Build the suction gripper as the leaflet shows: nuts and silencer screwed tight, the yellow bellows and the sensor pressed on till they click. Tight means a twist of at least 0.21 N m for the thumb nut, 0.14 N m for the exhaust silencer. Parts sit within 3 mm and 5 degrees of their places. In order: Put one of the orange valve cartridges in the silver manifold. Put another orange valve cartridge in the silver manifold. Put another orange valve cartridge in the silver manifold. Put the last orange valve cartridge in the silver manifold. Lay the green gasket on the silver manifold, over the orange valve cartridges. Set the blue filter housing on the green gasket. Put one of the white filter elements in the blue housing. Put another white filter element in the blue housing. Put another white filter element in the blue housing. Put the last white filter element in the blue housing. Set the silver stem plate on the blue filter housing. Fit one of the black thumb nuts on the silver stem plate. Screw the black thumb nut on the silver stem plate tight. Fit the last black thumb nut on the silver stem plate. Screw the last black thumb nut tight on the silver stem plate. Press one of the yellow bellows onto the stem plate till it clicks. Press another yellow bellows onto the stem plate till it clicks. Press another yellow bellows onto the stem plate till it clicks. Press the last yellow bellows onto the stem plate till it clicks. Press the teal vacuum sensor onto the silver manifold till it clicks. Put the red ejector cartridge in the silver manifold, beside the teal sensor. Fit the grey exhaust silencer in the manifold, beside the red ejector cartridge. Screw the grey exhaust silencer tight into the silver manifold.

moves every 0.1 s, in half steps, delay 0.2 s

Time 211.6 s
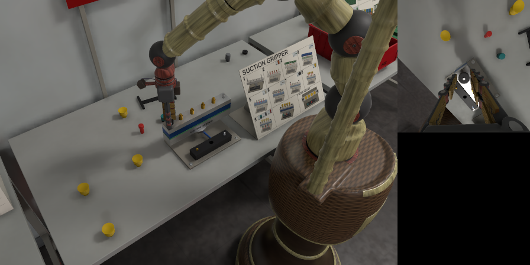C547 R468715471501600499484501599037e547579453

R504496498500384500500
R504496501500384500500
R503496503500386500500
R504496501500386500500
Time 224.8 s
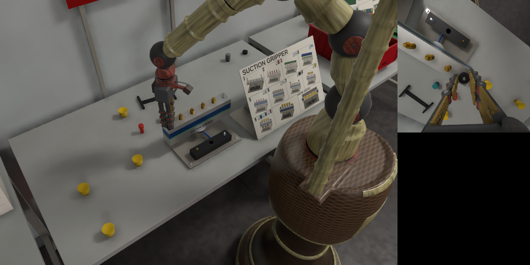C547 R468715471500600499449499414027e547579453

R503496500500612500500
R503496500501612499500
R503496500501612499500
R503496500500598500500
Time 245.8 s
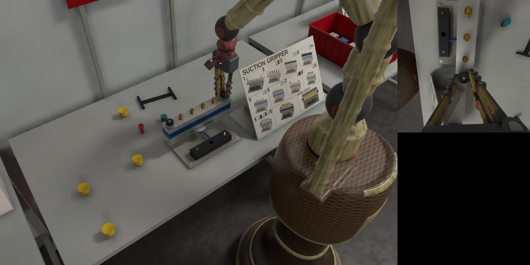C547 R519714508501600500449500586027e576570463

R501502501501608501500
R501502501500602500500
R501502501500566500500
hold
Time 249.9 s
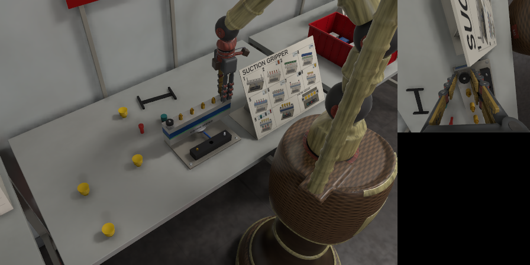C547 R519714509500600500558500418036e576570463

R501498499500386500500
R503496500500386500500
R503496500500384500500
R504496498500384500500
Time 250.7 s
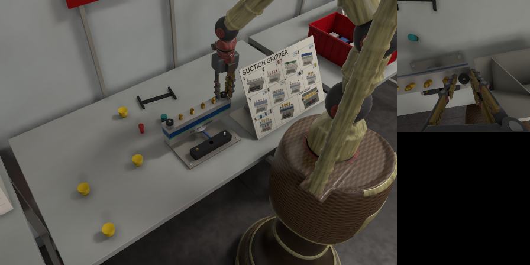C547 R519715509500600500582500557036e575570464

hold
R503498500500500500487
hold
hold
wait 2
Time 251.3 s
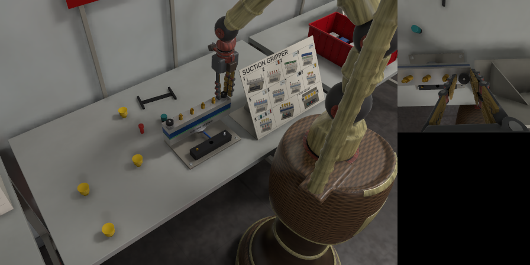C547 R518715509501600500580500559036e575570464

hold
hold
hold
R503496500500504500500
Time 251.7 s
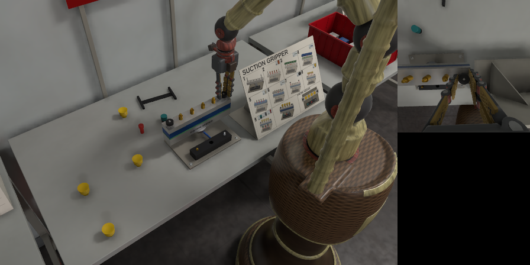C547 R518715509500600500580500559028e575570464

R503496500500538500500
R503496500501580501500
R503496500501608501500
R503496500500614500500
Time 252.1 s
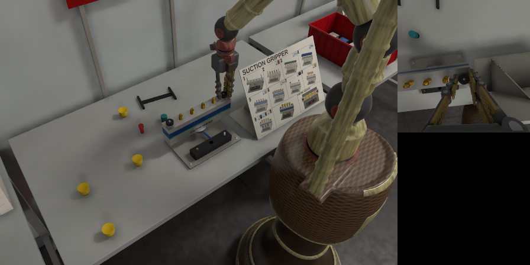C547 R519715509500600500593500536028e575570463

R503496500499614501500
R501496501500616503500
R501496501501616501500
R501496501500616500500
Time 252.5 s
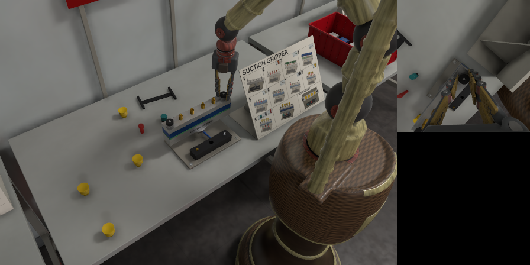C547 R519715509500600500590500456028e575570463

R501496501499616501500
R501496501500616503500
R501496501501616501500
R501496501501614501500
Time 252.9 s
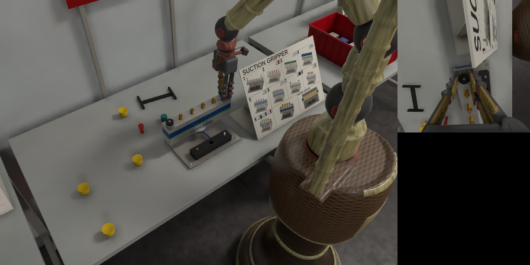C547 R519715509500600500529499404028e575570464

R501496501501614501500
R501496501501616501500
R501496501501616501500
R501496501501616501500
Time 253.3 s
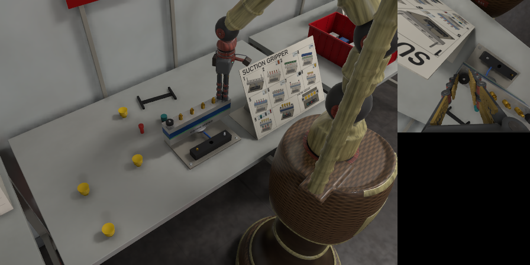C547 R519715509501600500450500414027e575570464

R501496501501616501500
R501496501501616501500
R501496501501616501500
R501496501501616501500
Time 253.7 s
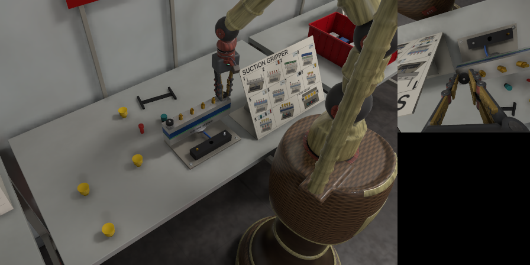C547 R519715508501600500402500479027e575570464

R501496501501614501500
R501496501501614501500
R501496501501616501500
R501496501501616501500
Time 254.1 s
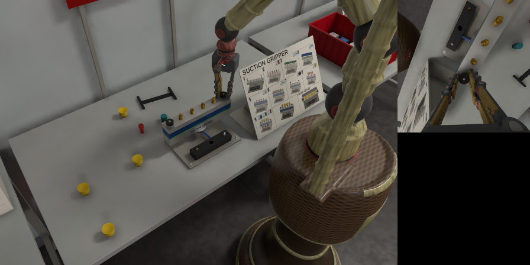C547 R519715508501600499418501557027e575570464

R501496501501616501500
R501496501501616501500
R501496501501616501500
R501496501501612501500
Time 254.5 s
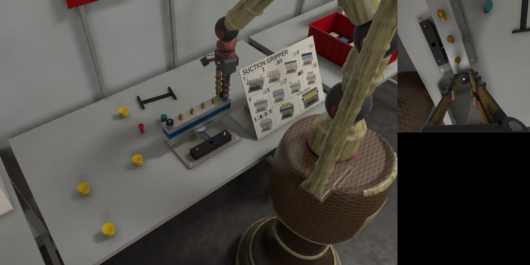C547 R519715508500600499486501599027e575570464

R501496501501578501500
R501496501500536500500
hold
hold
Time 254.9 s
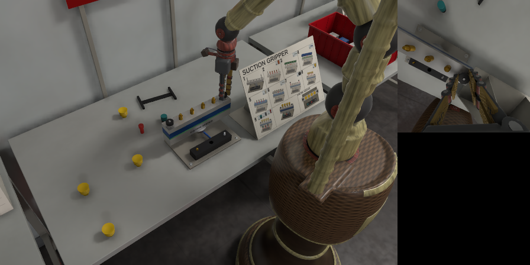C547 R519715508500600499541501591027e575570464

R503496500501498501510
R503496500501498501509
hold
hold
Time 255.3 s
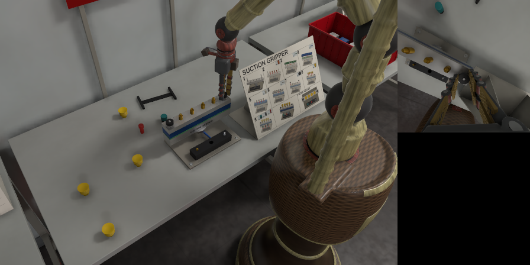C547 R519715508500600499541501591027e575570464

hold
hold
R503498500500496500500
R503498500500462500500
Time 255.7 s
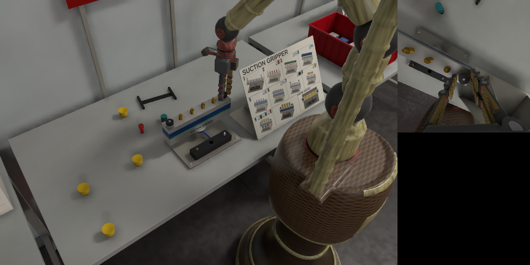C547 R518715509500600500541500591037e576570463

R504498501500420500500
R506498500500394500500
R504496498500386500500
R504496498500384500500
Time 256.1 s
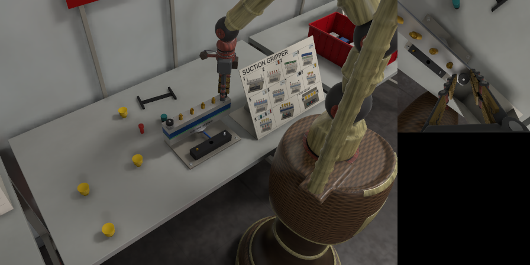C547 R519715509500600500495500600037e575570464

R503496500500384500500
R504498501500386500500
R503498503500386500500
R504498501500384500500
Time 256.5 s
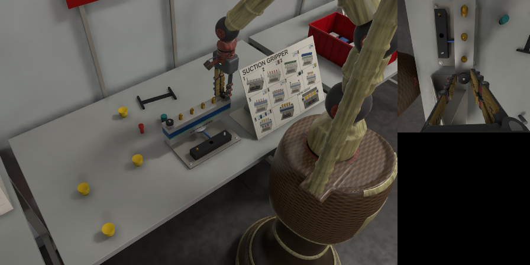C547 R519715509500600500423500564037e575570463

R503496500500384500500
R503496500500386500500
R503496500500386500500
R503498500500384500500
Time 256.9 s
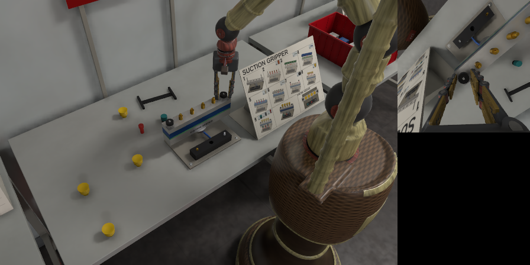C547 R519715509500600500401500487037e576570464

R503498500500384500500
R501496501500384500500
R501496501500386500500
R503496500500386500500
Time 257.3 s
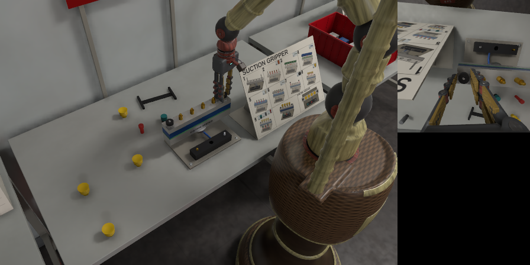C547 R519715509500600499442500419037e575570464

R503498500500386500500
R503498500500384500500
R503498500500384500500
R503496500500384500500
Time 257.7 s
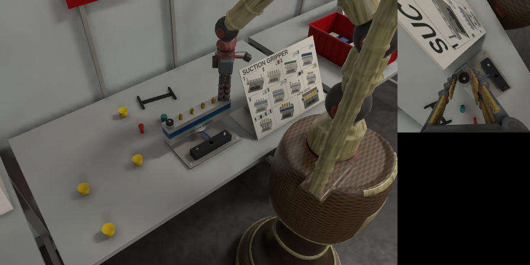C547 R519715509500600499520499402037e575570464

R503496500500386500500
R503496500501386501500
R501498499500386500500
R501498499500384500500
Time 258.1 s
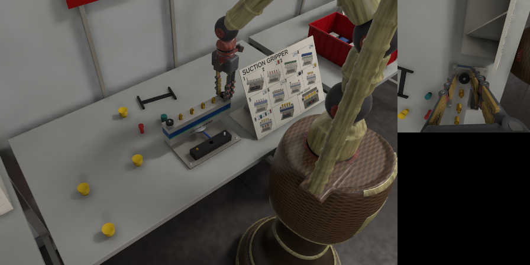C547 R518715509500600500585500448037e575570464

R503498500500384500500
R503496500500384500500
R504496498500388500500
R504496498500422500500
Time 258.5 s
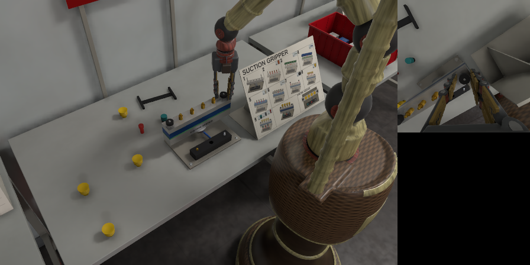C547 R518715509500600500596500527037e575570464

R503498500500466500500
hold
R503496500
R503496500499500501487
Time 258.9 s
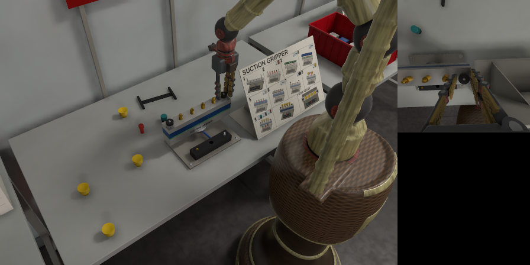C547 R518715509500600500581500559037e575570464

hold
hold
hold
hold
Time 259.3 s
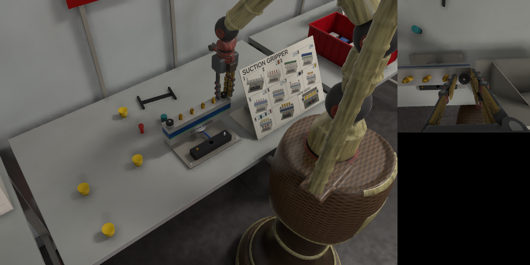C547 R518715509500600499581500559037e575570464

hold
hold
hold
R501496499500504500500
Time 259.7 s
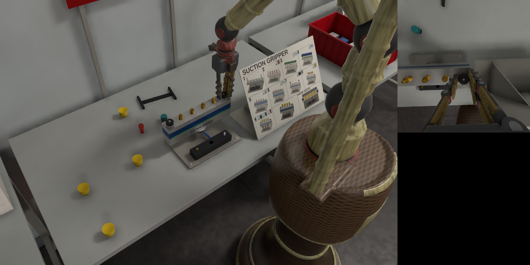C547 R519715509500600499581500559028e575570464

R501496499500538500500
R501496499500580500500
R501496499500608500500
R501496499501616501500
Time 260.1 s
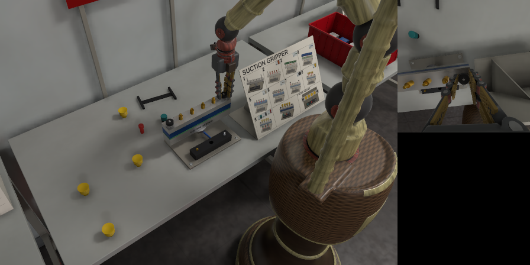C547 R519715509500600500593500536028e575570464

R501496499501616501500
R500498500500616500500
R500498500499616501500
R500498500500618503500
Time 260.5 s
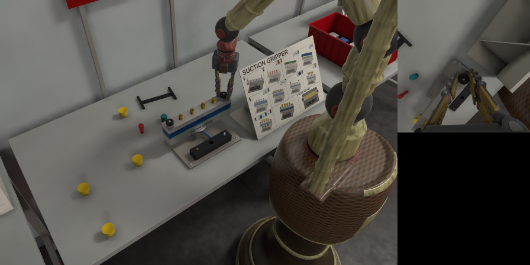C547 R519715509501600500590500456028e575570464

R500498500501618501500
R499498501501616501500
R499498501501616501500
R500498503500616503500
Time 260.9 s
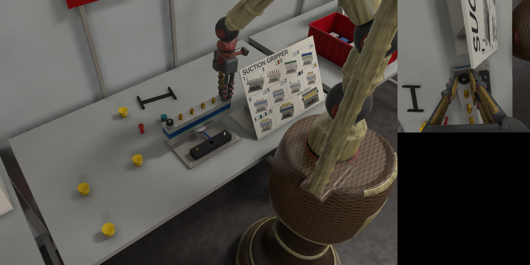C547 R519715509501600500529500404028e575570464

R501498501500616503500
R501498501501616501500
R501498501501618501500
R501498501501618501500
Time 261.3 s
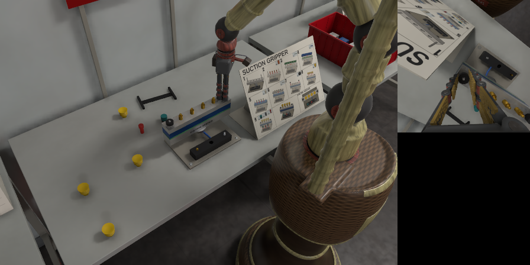C547 R519715509500600500450500413027e575570464

R503498503501616501500
R503498503501616501500
R503498503501616501500
R501498501501616501500
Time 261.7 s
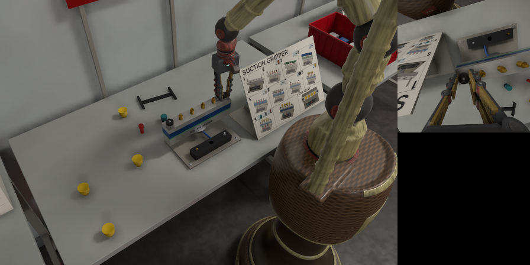C547 R519715508500600500402500478027e575570464

R501498501501616501500
R501498501501618501500
R503498500501618501500
R503498500501616501500
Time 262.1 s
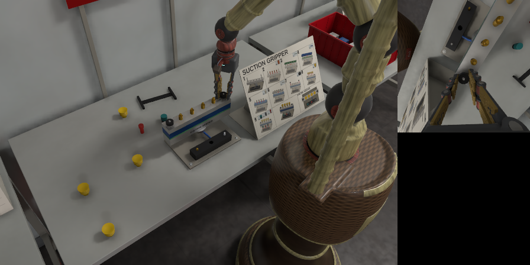C547 R519715509501600499417501556027e575570464

R503498500501616501500
R503498500501616501500
R501498501501616501500
R501498501501612501500
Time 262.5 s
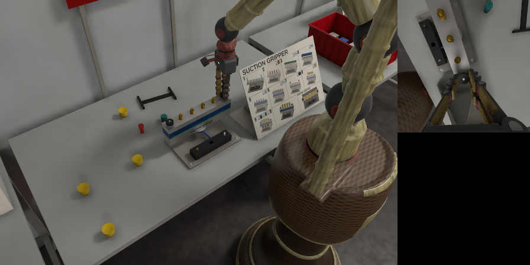C547 R519715509500600499486501599027e575570464

R501498501500578500500
R500498500500534500500
hold
hold
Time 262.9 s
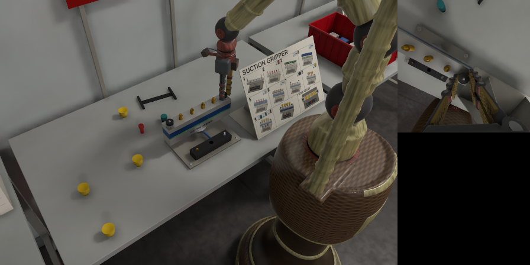C547 R519715509500600499540501592027e575570464

R503498500500500500500
hold
hold
hold
hold
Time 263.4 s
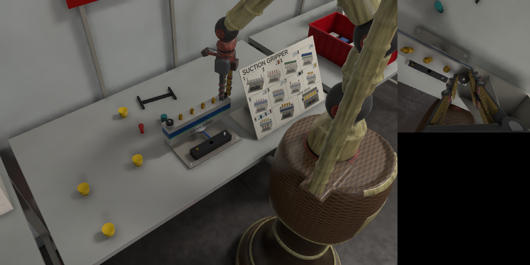C547 R519715509500600499541501591027e575570464

hold
hold
hold
hold
R503496500500500500510
R503496500500500500509
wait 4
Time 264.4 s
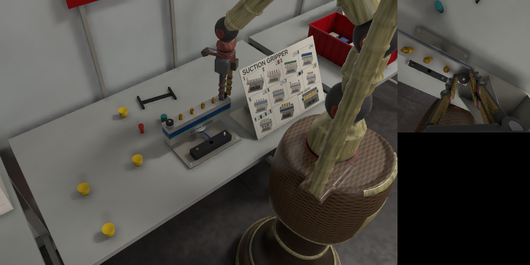C547 R519715509501600499541501591037e575570464

R503498500501478501500
R503498500501436501500
R503498500500400500500
R503496500500386500500
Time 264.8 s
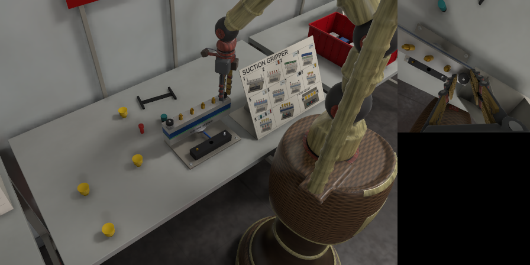C547 R519715509500600500522500598036e575570464

R503496500500386500500
R504496498500386500500
R503498500500384500500
R504498501500384500500
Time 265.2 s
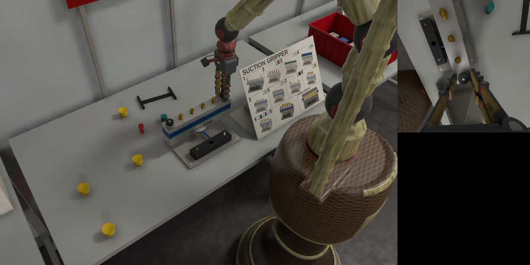C547 R519715509500600500445500583036e575570463

R504498501500386500500
R504496501499386499500
R503496500499384499500
R501496501500384500500
